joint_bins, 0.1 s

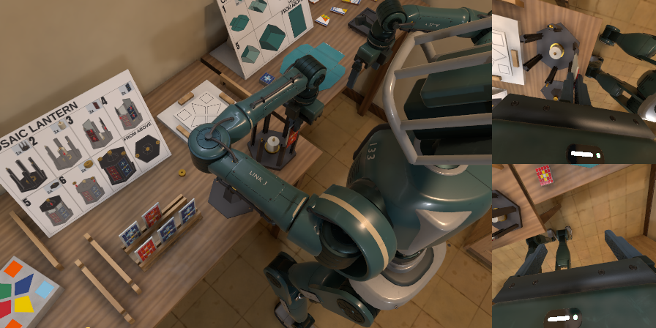R joints 100 74 -89 128 -81 97 -126, 342 -293 233, 0 0 -100, 0 -100 0, 110. L joints 90 13 -85 107 92 -95 8, 357 -19 199, -1 0 -100, -100 -9 1, 5. Torso joints 386. Base. Camera 18 544 1039, 34 -38 -86, -67 -74 6

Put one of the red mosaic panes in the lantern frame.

128 128 128 128 128 128 128 255 127 128 126 130 126 129 130 1 128 128 128 128
